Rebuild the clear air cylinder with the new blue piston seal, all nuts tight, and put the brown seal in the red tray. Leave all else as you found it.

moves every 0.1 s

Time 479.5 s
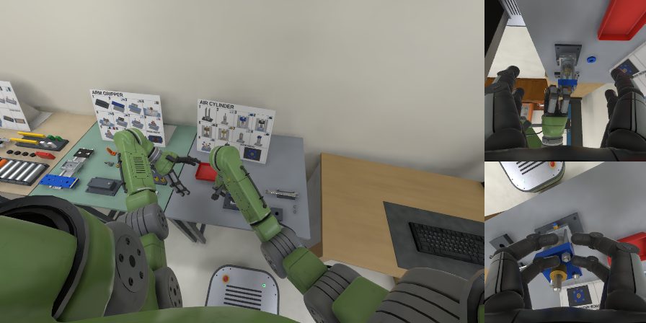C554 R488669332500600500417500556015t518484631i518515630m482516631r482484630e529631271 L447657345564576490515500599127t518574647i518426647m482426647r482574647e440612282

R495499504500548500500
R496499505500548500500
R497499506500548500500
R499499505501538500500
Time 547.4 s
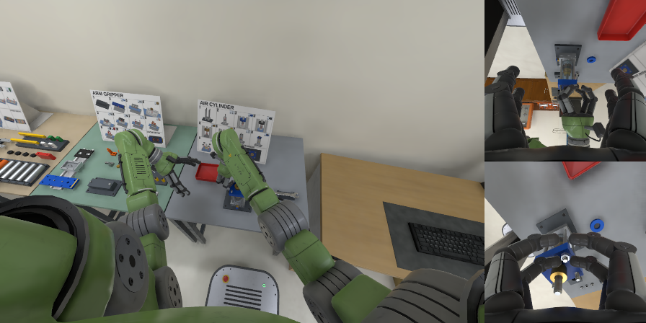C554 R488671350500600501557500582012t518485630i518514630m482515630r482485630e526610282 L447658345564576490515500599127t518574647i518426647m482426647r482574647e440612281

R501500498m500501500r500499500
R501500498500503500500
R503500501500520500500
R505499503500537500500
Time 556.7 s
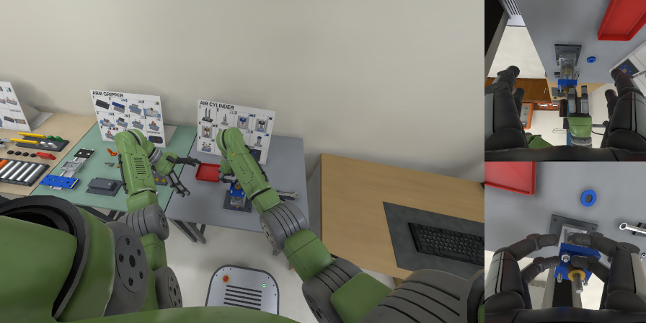C554 R492671351500600500600500502015t518485631i518516630m482516630r482484630e528613283 L447658345564576490515500599127t518574647i518426647m482426647r482574647e440612281

R503500498500512500500
hold
R500499499
Rt500503500i500497500m500498500r500503500
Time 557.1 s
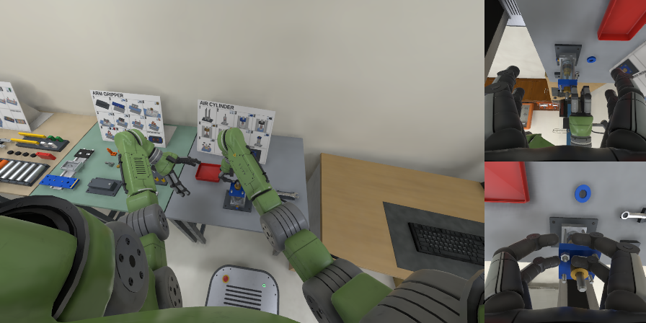C554 R492671351500600500600500491015t518485631i518516630m482516630r482484630e528614283 L447658345564576490515500599127t518574647i518426647m482426647r482574647e440612282

Rt500505500i500495500m500495500r500505500
R501499499t500505500
Rt500504500i500495500m500495500r500505500
Rt500503500i500495500m500498500r500505500
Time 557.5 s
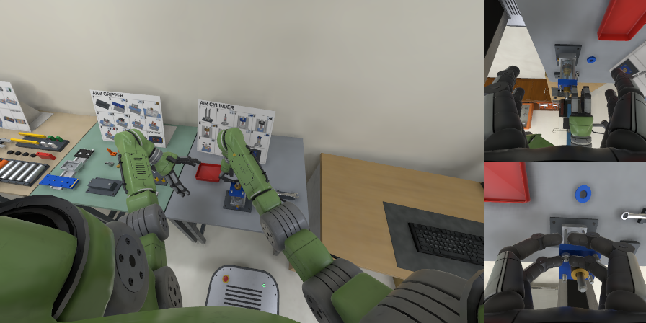C554 R492671352500600500600500492005t518490631i518511631m482512631r482488631e528614283 L447658345564576490515500599127t518574647i518426647m482426647r482574647e440612281

Rt500503500i500495500m500501500r500500499
Rt500504500i500495500m500500499r500500499
Rt500504500i500496500
Rt500501498i500497498m500496498r500504498
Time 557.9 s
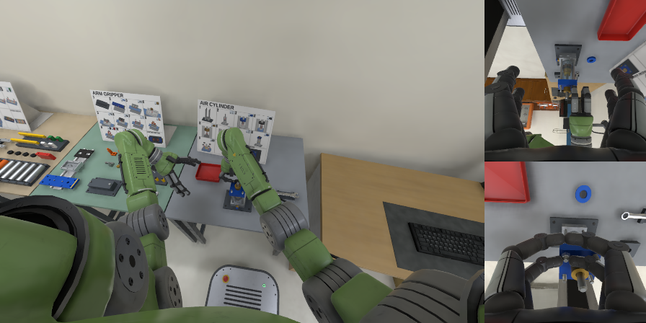C554 R492671352500600500600500492000t518494631i518507631m482512630r482488630e528614283 L447658345564576490515500599127t518574647i518426647m482426647r482574647e440612281

Rt500501497i500495496m500494497r500506497
Rt500503497i500494496m500492497r500508497
Ri500494497r500509497
R501499499500496500500t500504498i500493497m500491496r500510496
R498500499500480500500t500504498i500493496m500490495r500511495
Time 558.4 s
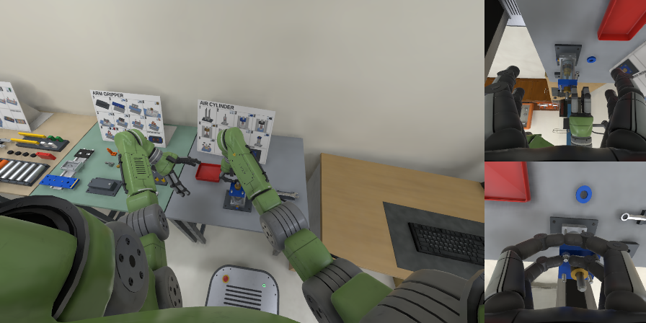C554 R492671352500600500600500496000t518493630i518505630m482512631r482489631e528614283 L447658345564576490515500599127t518574647i518426647m482426647r482574647e440612282

R495500498500463500500t500505497i500492495m500489494r500511494
R494500497500454500500i500491495m500488494r500512494
R494500496500452500500t500506496i500491494m500487493r500513493
R495500495500451500500i500490493r500514492
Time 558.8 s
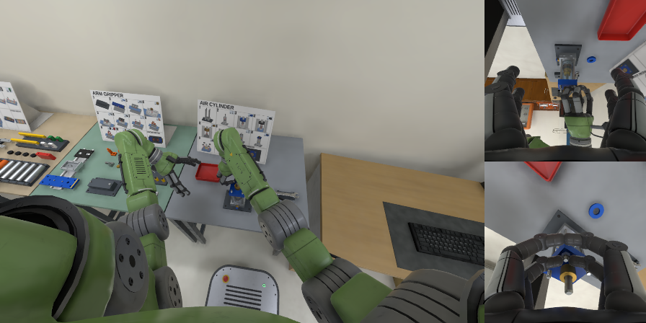C554 R489671351500600500582500558000t518493630i518505630m482512631r482489631e526611283 L447658345564576490515500599127t518574647i518426647m482426647r482574647e440613282

R495500495500454500500t500507496i500489493m500486492
R497500496500471501500t500508495m500485491r500515491
R499500498500489501500i500488492r500516490
Rt500508495i500487492m500484490r500517490
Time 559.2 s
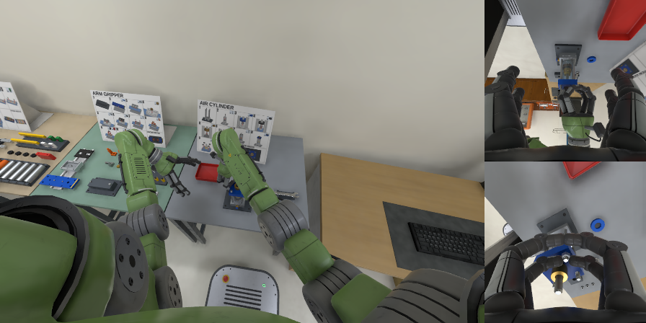C554 R488671350500600500557500582000t518494629i518504629m482512631r482489631e526610283 L447658345564576490515500599127t518574647i518426647m482426647r482574647e440613282

Ri500487491m500483489r500518489
Rt500509494
Rt500505496i500492494m500487492r500513492
Rt500497500i500503499m500496497r500503497
Rt500491501i500510501m500502499r500497499
Ri500511502m500504500r500495500
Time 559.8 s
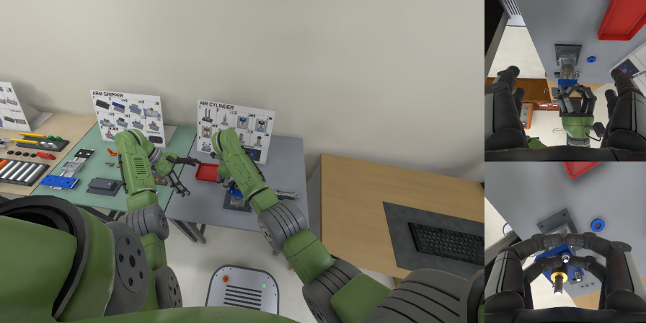C554 R488671350500600500557500582005t518488630i518509629m482513630r482488630e526610282 L447658345564576490515500599127t518574647i518426647m482426647r482574647e440612282

R501499499501500500500t500494501m500504500r500495500
Rr500497500
Rm500501500
R501499499500504500500
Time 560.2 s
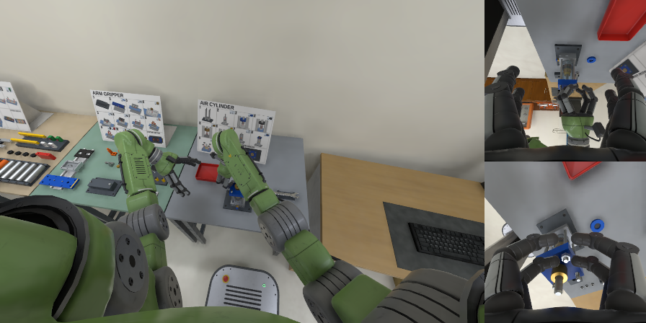C554 R488671350500600501557499582015t518485630i518516631m482516630r482484630e526610282 L448658345564576490515500599127t518574647i518426647m482426647r482574647e440612281

R503499501500520500500
R505499503500537500500
R507499504500546501500
R507499503500548501500
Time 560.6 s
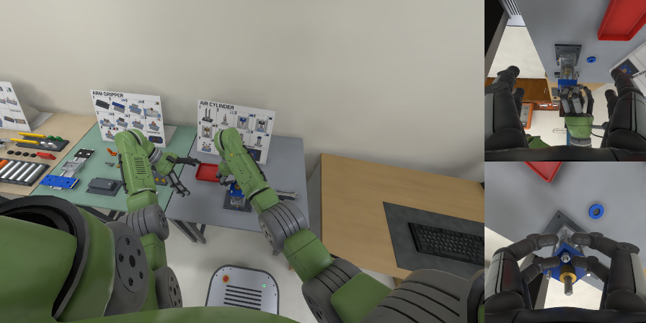C554 R490671351500600500586500551015t518484631i518516631m482516630r482484630e527612283 L447658345564576490515500599127t518574647i518426647m482426647r482574647e440612282

R508499501500549500500
R508499499500546500500
R506499499500529500500
R503500498500511500500
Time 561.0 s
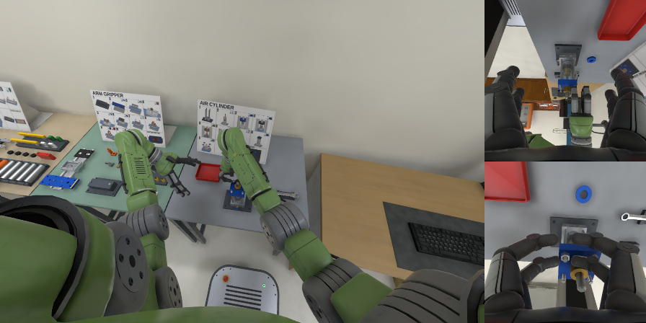C554 R492671352500600500600500492015t518484631i518516631m482516630r482484630e528614283 L447658345564576490515500599127t518574647i518426647m482426647r482574647e440612281

hold
hold
Rt500503500i500497500m500497500r500502500
Rt500505500i500495500m500495500r500505500
R501499499t500505500i500495500
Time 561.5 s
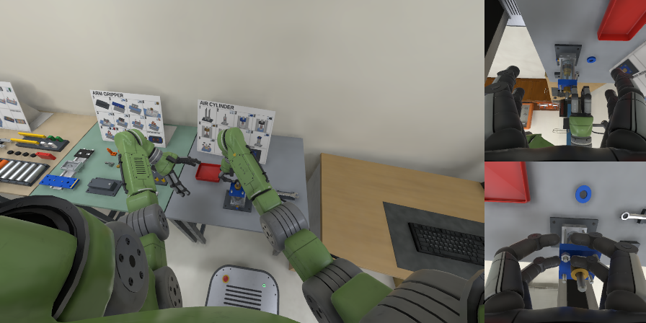C554 R492671352500600500600500492011t518487631i518514631m482514631r482486630e528614283 L447658345564576490515500599127t518574647i518426647m482426647r482574647e440612281

Rt500504500i500495500m500495500r500505500
Rt500503500i500495500m500495500r500505500
Rt500503500i500495500m500500499r500501500
Rt500503500i500495499m500500499r500500499
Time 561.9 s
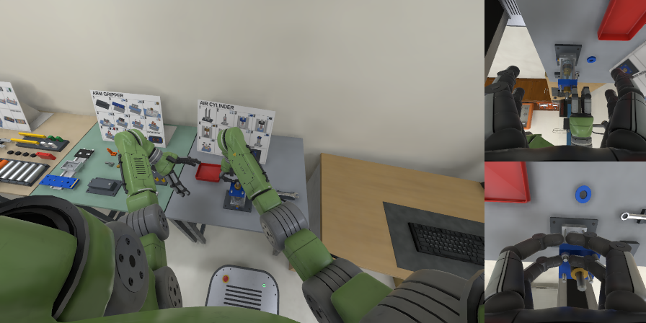C554 R492670352500600500600500492000t518492631i518508631m482512632r482488632e528614283 L447658345564576490515500599127t518574647i518426647m482426647r482574647e440612282

Rt500504500r500500499
Rt500501499i500497498m500496498r500504498
Rt500507494i500487491m500486492r500514492
Rt500514488i500477481m500476483r500524483
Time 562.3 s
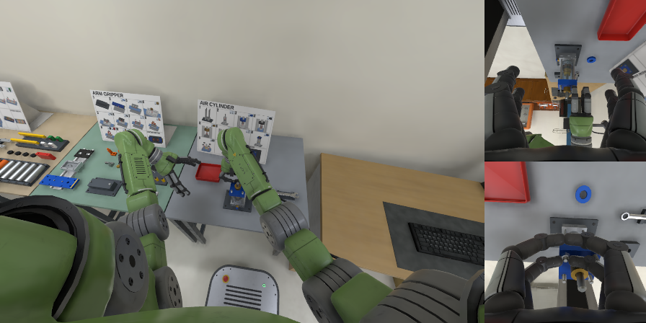C554 R492671352500600500600500492000t518494630i518505630m482512631r482488631e528614283 L447658345564576490515500599127t518574647i518426647m482426647r482574647e440612281

Rt500518484i500472474m500469474r500531474
R500499499500497500500
R498499498500481500500t500517486i500473476
R495499498500463500500
R494499497500453500500
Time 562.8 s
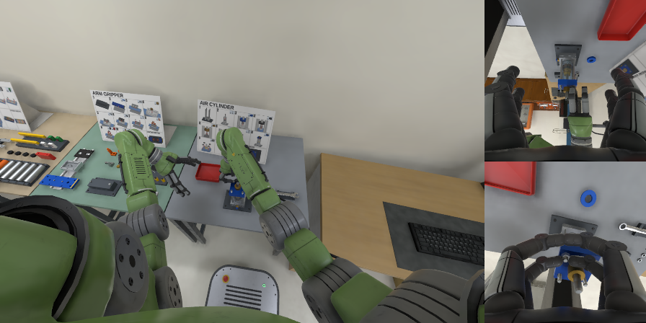C554 R491671352500600500598500518000t518495629i518504629m482512631r482488631e527613283 L447658345564576490515500599127t518574647i518426647m482426647r482574647e440612281

R494499495500452500500
R494499494501452500500
R495499494500454500500
R498499495500470500500
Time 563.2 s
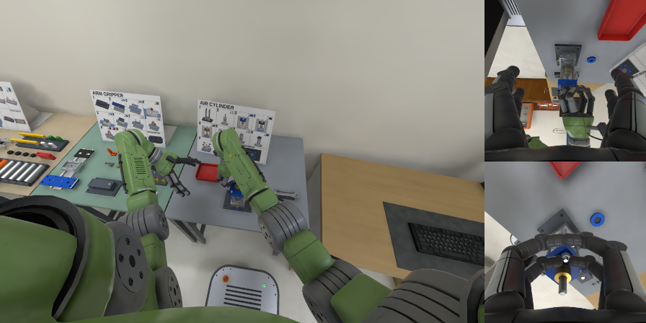C554 R489671350500600501565499576000t518495629i518504629m482512631r482489631e526611282 L447658345564576490515500599127t518574647i518426647m482426647r482574647e440612281

hold
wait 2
Rt500515488i500476479m500471477r500529477
Rt500506495i500488491m500482488r500518488
Rt500494500i500505499m500497497r500502497
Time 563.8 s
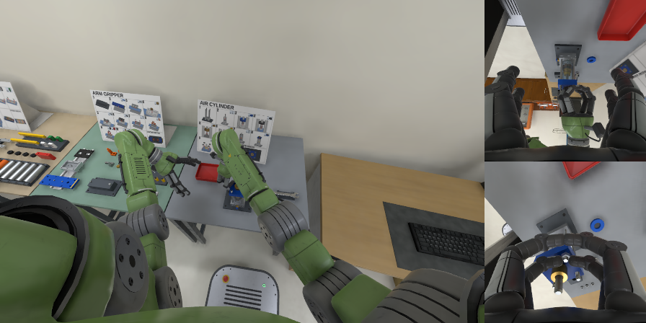C554 R488671350500600501557499582000t518494629i518504629m482512631r482489631e526610282 L447658345564576490515500599127t518574647i518426647m482426647r482574647e440612281

Rt500490502i500511502m500503500r500496500
Ri500511502m500504499r500495499
Rm500505500r500495500
Rm500502501r500498501
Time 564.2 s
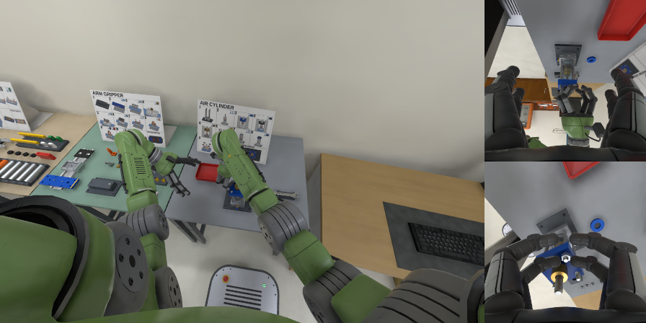C554 R488671350500600501557499582013t518485630i518514630m482515630r482485630e526610282 L447658345564576490515500599127t518574647i518426647m482426647r482574647e440612281

Rm500501500
R501500500500510501500
R503500502500529501500
R506499503500543500500
